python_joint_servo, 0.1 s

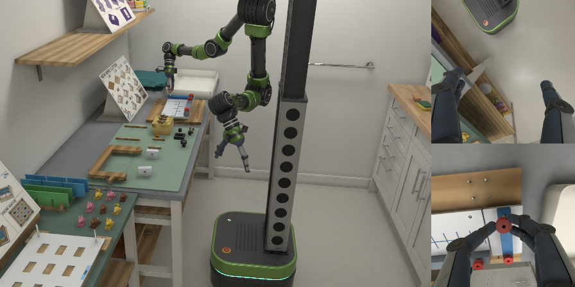R joints 32 32 53 31 -106 60, 562 -458 105, -1 -4 -100, 4 -100 4, 18, tips 0 -19 145, 12 15 147, -12 17 146. L joints 65 -18 125 -38 -98 -113, 137 486 168, 0 -6 -100, -78 62 -4, 126, tips 0 75 145, 12 -74 147, -12 -74 147. Torso joints 816. Base. Camera 105 1854 949, 6 -89 -46, -100 -9 3
right.servo_j([0.551, 0.563, 0.918, 0.549, -1.846, 1.041])
right.gripper.move(0.018)
right.move_thumb(0.000, -0.019, 0.145)
right.move_index(0.012, 0.015, 0.147)
right.move_middle(-0.012, 0.017, 0.146)
left.servo_j([1.131, -0.309, 2.178, -0.658, -1.702, -1.966])
left.gripper.move(0.126)
left.move_thumb(0.000, 0.075, 0.145)
left.move_index(0.012, -0.074, 0.147)
left.move_middle(-0.012, -0.074, 0.147)
torso.move(0.816)
base.move(0.000, 0.000, 0.000)

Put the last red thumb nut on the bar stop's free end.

right.servo_j([0.554, 0.570, 0.885, 0.544, -1.826, 1.024])
right.gripper.move(0.003)
right.move_thumb(0.000, -0.007, 0.140)
right.move_index(0.012, 0.006, 0.143)
right.move_middle(-0.012, 0.006, 0.142)
